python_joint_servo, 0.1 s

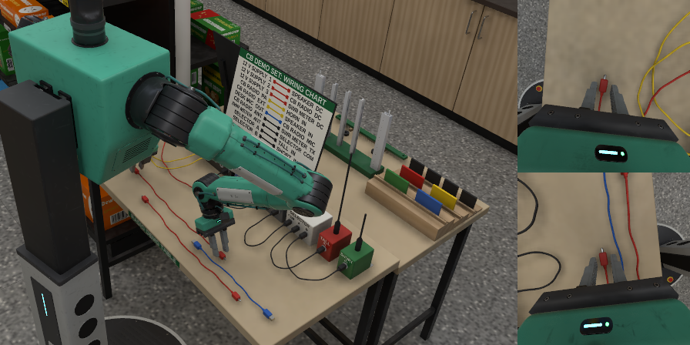R joints 46 37 -109 111 -139 86 14, 289 -214 27, -8 -34 -94, -97 23 0, 26. L joints 53 42 -108 104 -141 78 -21, 404 275 28, 7 34 -94, 98 -21 -1, 26. Torso joints 860. Base. Camera -738 -1046 1335, 65 46 -60, 61 -79 7
right.servo_j([0.801, 0.650, -1.907, 1.931, -2.426, 1.501, 0.247])
right.gripper.move(0.026)
left.servo_j([0.918, 0.737, -1.893, 1.808, -2.466, 1.360, -0.360])
left.gripper.move(0.026)
torso.move(0.860)
base.move(0.000, 0.000, 0.000)

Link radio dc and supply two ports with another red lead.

right.servo_j([0.793, 0.645, -1.910, 1.912, -2.435, 1.488, 0.243])
left.servo_j([0.907, 0.730, -1.895, 1.790, -2.475, 1.347, -0.360])
left.gripper.move(0.036)
